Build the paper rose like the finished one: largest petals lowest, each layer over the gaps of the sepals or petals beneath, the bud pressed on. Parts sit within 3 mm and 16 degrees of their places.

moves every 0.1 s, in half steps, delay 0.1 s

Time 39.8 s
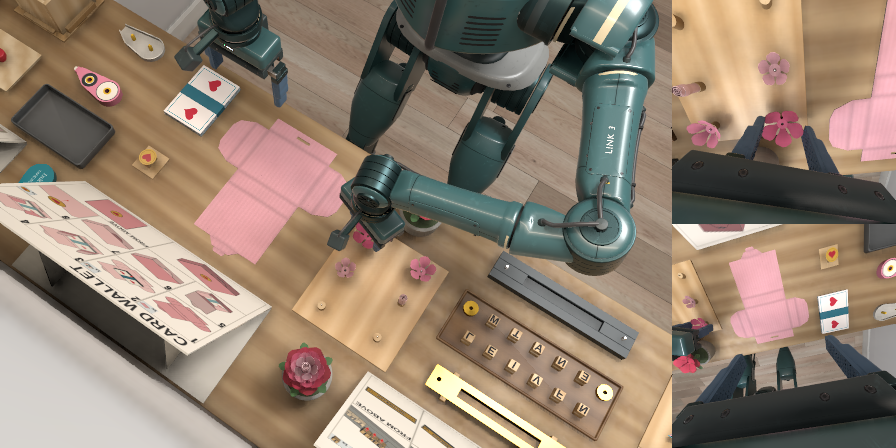C569 R470719393499600500418500557110e432697449 L518770350499600500442499582052e587699322

L500488500
L500484500
L500476500
L503468499
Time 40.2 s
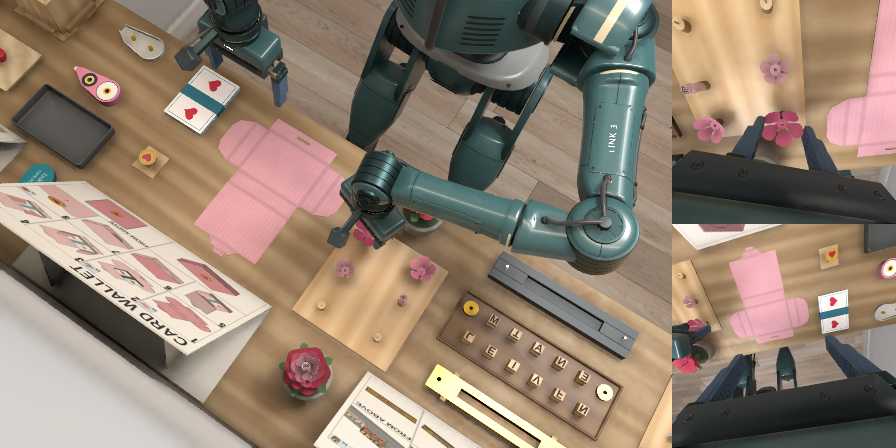C569 R470719393499600500418500557110e432697449 L518767350499600500442499582052e587698322

L504462499
L508458501
L509454503498498499500
L516450510e511466499
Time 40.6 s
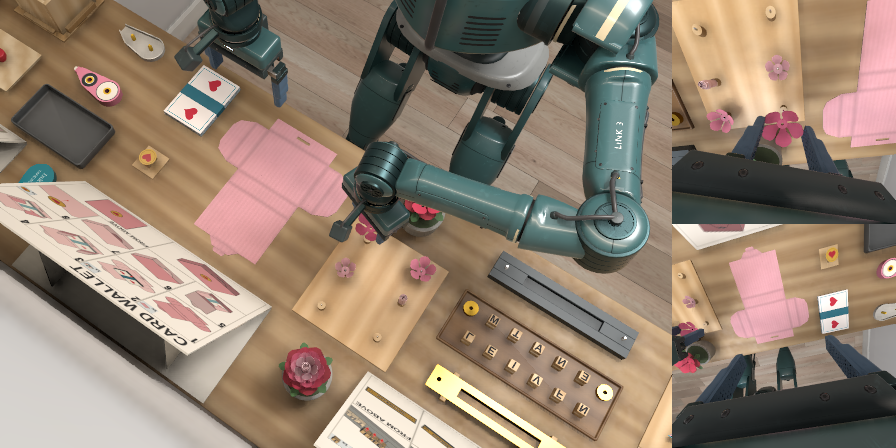C569 R470719393499600500418500557110e432697449 L519760350499600500442499582052e588694322

L523446512501498498500
L533450515
L539458517500498500500
L546476522500498500500
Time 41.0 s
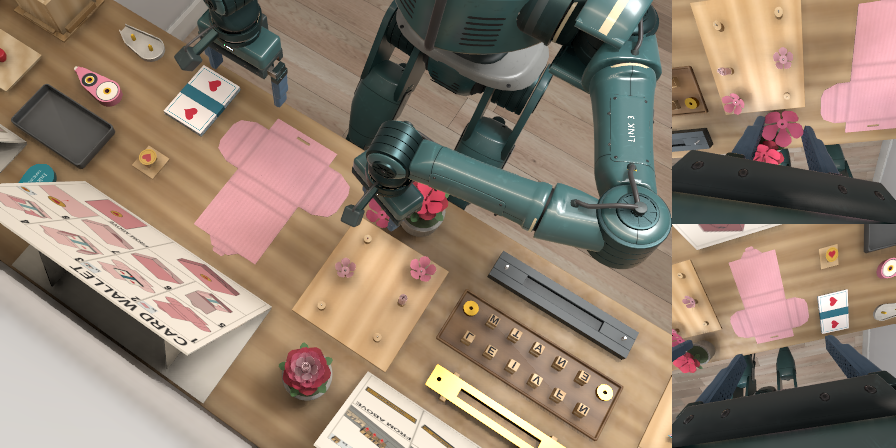C569 R470719393499600500418500557110e432697449 L524749352499600499441500581052e592688322

L547488522
L549496523501498498500
L549496523
L544498521500498500500
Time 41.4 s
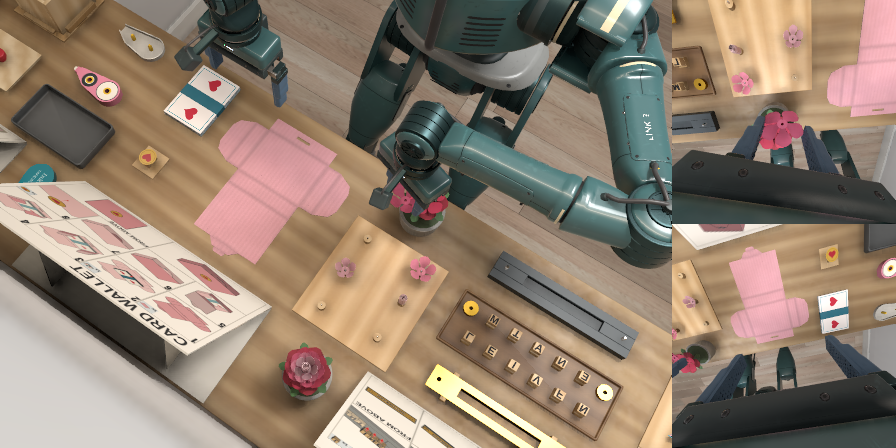C569 R470719393499600500418500557110e432697449 L534745357499600499440500580052e599686321

L535502516
L524510510
L516518508
L509518505
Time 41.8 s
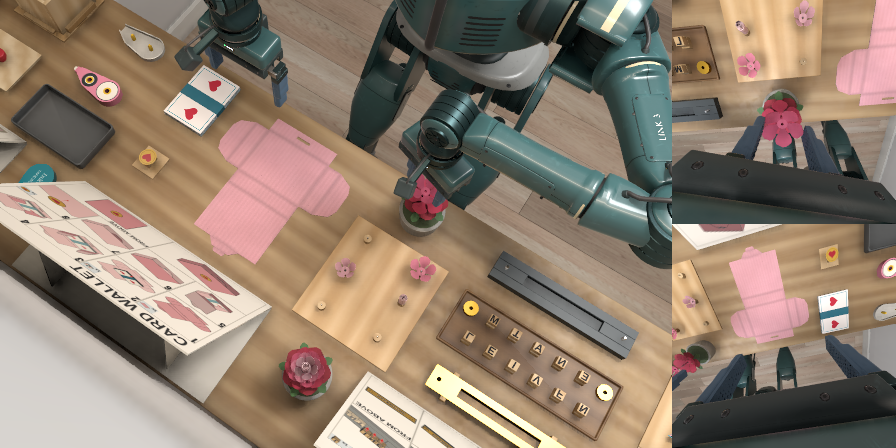C569 R470719393499600500418500557110e432697449 L541746360499600499439500580052e605686321

L504512501
L500506500
hold
hold
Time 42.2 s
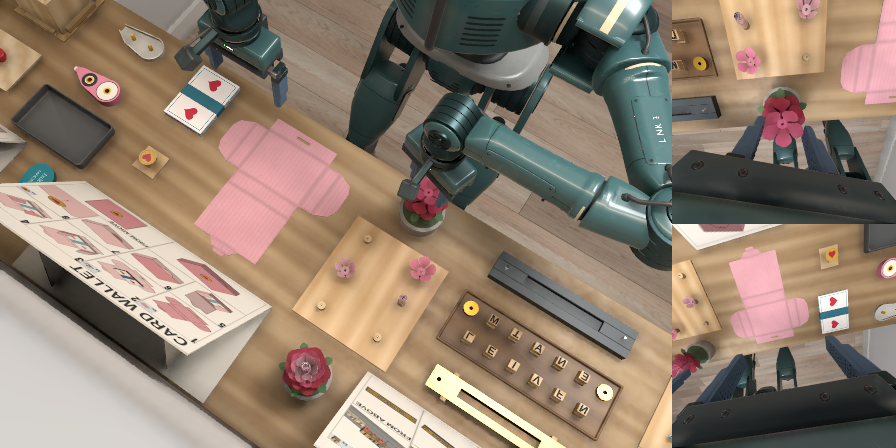C569 R470719393499600500418500557110e432697449 L542748361499600499439500579052e605688321

hold
L500502500
L501504498
L501506498
L501506498
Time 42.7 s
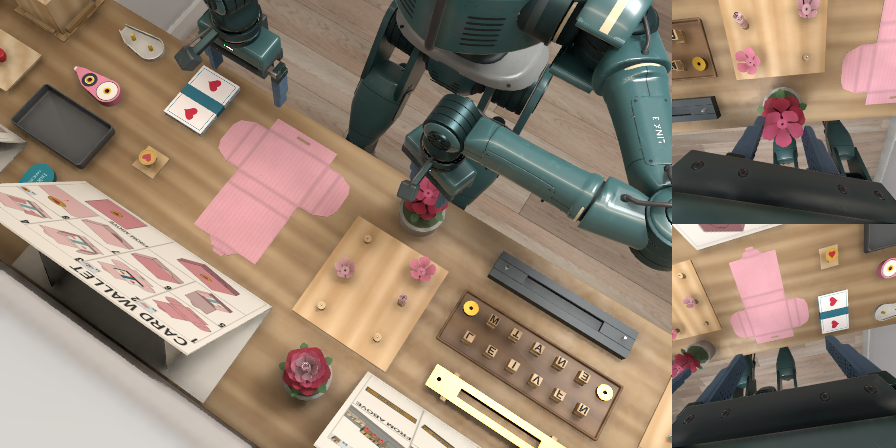C569 R470719393499600500418500557110e432697449 L542749361499600499439500580052e605688321

L500506500
L499508502
L499508502
L500508500
